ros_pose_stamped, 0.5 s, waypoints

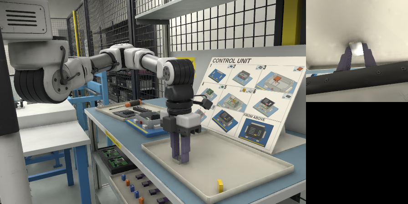R 496 -218 871, 0 0 -100, -11 -99 0, 27. Base. Camera 48 -628 1145, 65 74 -20, 75 -66 -5
pose: {position: {x: 0.4957, y: -0.2183, z: 0.8714}, orientation: {x: 0.998, y: -0.057, z: -0.001, w: 0.000}}
gripper: {position: 0.0271}
base: {forward: 0.0000, left: 0.0000, turn_left: 0.000}

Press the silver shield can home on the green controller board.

pose: {position: {x: 0.4991, y: -0.2132, z: 0.9076}, orientation: {x: 0.998, y: -0.057, z: -0.001, w: 0.000}}
gripper: {position: 0.0180}
